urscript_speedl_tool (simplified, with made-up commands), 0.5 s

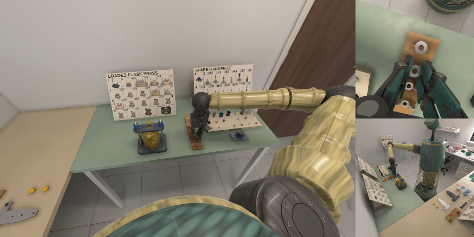R 105 612 502, 0 100 0, -99 0 -14, 19. Base. Head -33 44. Camera 1449, 0 70 72, 100 0 0

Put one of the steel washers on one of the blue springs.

speedl(in_tool([0.000, 0.001, -0.037, 0.00, 0.00, 0.00]), a=5)
rq_move(255)
set_base([0.000, 0.000, 0.000])
set_head([0.00, 0.00])
